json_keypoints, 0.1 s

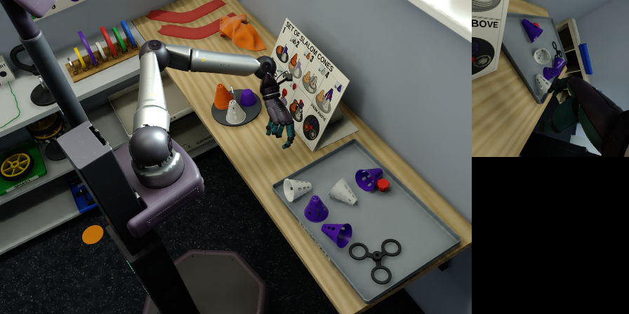R 459 -34 141, -43 -2 -90, 6 -100 0, 68, tips 15 5 125, 24 88 125, 6 88 126, -10 40 66, -21 39 60. Base. Camera -191 -992 1434, 29 58 -76, 79 -60 -16
{"arm": {"points": [510.2, -31.7, 249.7, 456.5, 9.5, 141.3, 461.8, -78.5, 141.0], "thumb": [14.6, 5.1, 124.9], "index": [23.7, 88.1, 125.5], "middle": [6.4, 88.5, 125.7], "ring": [-9.7, 40.1, 66.0], "little": [-21.0, 39.2, 59.7]}, "base": [0.0, 0.0, 0.000]}

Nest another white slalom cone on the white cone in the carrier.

{"arm": {"points": [513.7, -99.5, 245.8, 458.2, -48.7, 142.4, 448.8, -136.7, 142.1], "thumb": [14.6, 4.9, 124.9], "index": [23.7, 88.3, 125.5], "middle": [6.3, 88.7, 125.7], "ring": [-9.7, 40.2, 66.0], "little": [-20.9, 39.3, 60.0]}}
